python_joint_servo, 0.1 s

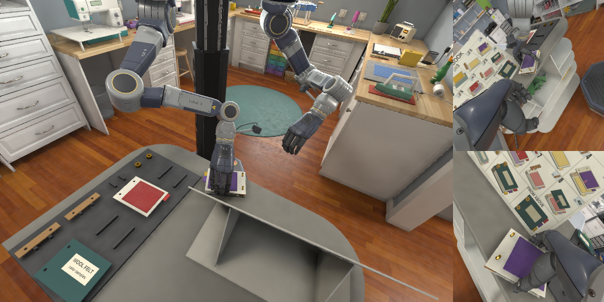R joints 17 62 -109 91 23 -82 106, 465 -32 26, 0 0 -100, 96 -27 0, 96, tips 15 -8 124, 21 104 125, 4 104 125, -13 104 121, -28 99 105. L joints 80 44 -82 102 76 -82 -54, 404 231 104, 0 0 -100, -37 93 0, 41, tips 15 -19 124, 21 -75 125, 4 -74 125, -12 -75 121, -28 -76 109. Torso joints 566. Base. Camera 901 -167 597, -70 20 -69, 21 97 7
right.servo_j([0.302, 1.086, -1.900, 1.592, 0.409, -1.432, 1.855])
right.gripper.move(0.096)
right.move_thumb(0.015, -0.008, 0.124)
right.move_index(0.021, 0.104, 0.125)
right.move_middle(0.004, 0.104, 0.125)
right.move_ring(-0.013, 0.104, 0.121)
right.move_little(-0.028, 0.099, 0.105)
left.servo_j([1.401, 0.776, -1.434, 1.782, 1.321, -1.429, -0.942])
left.gripper.move(0.041)
left.move_thumb(0.015, -0.019, 0.124)
left.move_index(0.021, -0.075, 0.125)
left.move_middle(0.004, -0.074, 0.125)
left.move_ring(-0.012, -0.075, 0.121)
left.move_little(-0.028, -0.076, 0.109)
torso.move(0.566)
base.move(0.000, 0.000, 0.000)

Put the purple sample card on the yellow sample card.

right.servo_j([0.300, 1.071, -1.910, 1.574, 0.394, -1.417, 1.861])
right.gripper.move(0.082)
right.move_thumb(0.014, 0.003, 0.126)
right.move_index(0.021, 0.099, 0.127)
right.move_middle(0.005, 0.102, 0.126)
right.move_ring(-0.013, 0.101, 0.122)
left.gripper.move(0.040)
left.move_index(0.021, -0.074, 0.125)
